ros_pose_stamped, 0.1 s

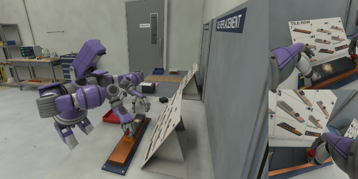R 597 -56 80, -1 1 -100, 98 -21 -1, 32, tips 15 23 124, 24 70 126, 6 71 125, -10 40 65. L 531 134 102, 35 -40 -85, -92 -34 -21, 68, tips 15 -5 124, 24 -88 126, 6 -88 125, -10 -40 66. Base. Camera 1081 -536 561, -62 70 -35, 76 65 -5
right_pose: {position: {x: 0.5969, y: -0.0557, z: 0.0798}, orientation: {x: -0.779, y: -0.627, z: 0.000, w: 0.004}}
right_gripper: {position: 0.0325}
right_thumb: {thumb_x: 0.0147, thumb_y: 0.0231, thumb_z: 0.1245}
right_index: {index_x: 0.0241, index_y: 0.0703, index_z: 0.1258}
right_middle: {middle_x: 0.0061, middle_y: 0.0709, middle_z: 0.1255}
right_ring: {ring_x: -0.0098, ring_y: 0.0399, ring_z: 0.0655}
left_pose: {position: {x: 0.5314, y: 0.1343, z: 0.1016}, orientation: {x: 0.775, y: -0.570, z: 0.268, w: 0.062}}
left_gripper: {position: 0.0679}
left_thumb: {thumb_x: 0.0149, thumb_y: -0.0052, thumb_z: 0.1244}
left_index: {index_x: 0.0236, index_y: -0.0883, index_z: 0.1256}
left_middle: {middle_x: 0.0061, middle_y: -0.0879, middle_z: 0.1253}
left_ring: {ring_x: -0.0100, ring_y: -0.0402, ring_z: 0.0660}
base: {forward: 0.0000, left: 0.0000, turn_left: 0.000}

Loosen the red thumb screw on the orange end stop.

right_pose: {position: {x: 0.5967, y: -0.0548, z: 0.0798}, orientation: {x: -0.909, y: -0.416, z: 0.000, w: 0.000}}
right_gripper: {position: 0.0328}
right_thumb: {thumb_x: 0.0148, thumb_y: 0.0232, thumb_z: 0.1245}
right_index: {index_x: 0.0242, index_y: 0.0712, index_z: 0.1258}
right_middle: {middle_x: 0.0061, middle_y: 0.0708, middle_z: 0.1255}
right_ring: {ring_x: -0.0099, ring_y: 0.0398, ring_z: 0.0658}
left_pose: {position: {x: 0.5314, y: 0.1344, z: 0.1013}, orientation: {x: 0.775, y: -0.570, z: 0.268, w: 0.062}}
left_gripper: {position: 0.0683}
left_thumb: {thumb_x: 0.0155, thumb_y: -0.0050, thumb_z: 0.1246}
left_index: {index_x: 0.0236, index_y: -0.0885, index_z: 0.1256}
left_middle: {middle_x: 0.0061, middle_y: -0.0881, middle_z: 0.1253}
left_ring: {ring_x: -0.0100, ring_y: -0.0403, ring_z: 0.0666}
base: {forward: -0.0001, left: 0.0001, turn_left: 0.000}
